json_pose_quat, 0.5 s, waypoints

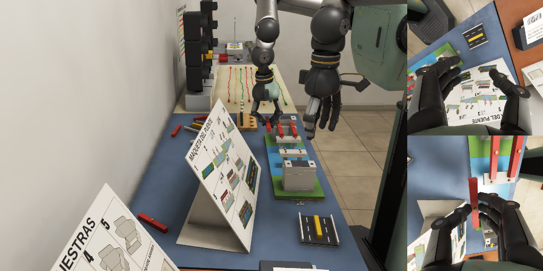R 439 -19 164, -12 1 -99, -99 9 12, 9, tips 0 -14 144, 23 13 146, 0 12 146, -23 11 146. L 402 352 303, 0 0 -100, 64 77 0, 54, tips 0 36 145, 23 -36 147, 0 -35 146, -23 -35 146. Base. Camera 678 1082 636, -1 -90 -43, -100 2 -3
{"right": {"position": [0.439, -0.019, 0.164], "rotation": [0.043, 0.671, -0.739, -0.045], "gripper": 0.009, "thumb": [0.000, -0.014, 0.144], "index": [0.023, 0.013, 0.146], "middle": [0.000, 0.012, 0.146], "ring": [-0.023, 0.011, 0.146]}, "left": {"position": [0.402, 0.352, 0.303], "rotation": [0.002, 0.341, 0.940, 0.002], "gripper": 0.054, "thumb": [0.000, 0.036, 0.145], "index": [0.023, -0.036, 0.147], "middle": [0.000, -0.035, 0.146], "ring": [-0.023, -0.035, 0.146]}, "base": [0.000, 0.000, 0.000]}

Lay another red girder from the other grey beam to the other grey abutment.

{"right": {"position": [0.403, 0.094, 0.146], "rotation": [0.036, 0.669, -0.741, -0.044], "gripper": 0.000, "thumb": [0.000, 0.000, 0.138], "index": [0.023, 0.006, 0.143], "middle": [0.000, 0.005, 0.144], "ring": [-0.023, 0.003, 0.142]}, "left": {"thumb": [0.000, 0.038, 0.145], "index": [0.023, -0.035, 0.147], "ring": [-0.023, -0.034, 0.147]}}
